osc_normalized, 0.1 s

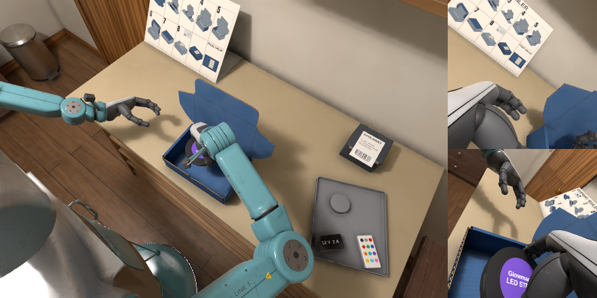R 486 9 118, -1 0 -100, 49 87 0, 96, tips 15 -15 121, 22 105 125, 5 104 126. L 471 211 129, 28 -93 -25, -89 -35 30, 62, tips 15 -8 124, 21 -85 125, 4 -85 126. Base. Camera 207 -287 833, 39 29 -87, 61 -79 1

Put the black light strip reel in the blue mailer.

[0.001, 0.001, -0.022, 0.000, 0.000, 0.000, -0.86, 0.000, 0.000, 0.000, 0.000, 0.000, 0.000, 0.000, 0.000, 0.000, 0.000, 0.000, 0.000, 0.000, 0.000, 0.000, -0.30, 0.000, 0.000, 0.000, 0.000, 0.000, 0.000, 0.000, 0.000, 0.000, 0.000, 0.000, 0.000]
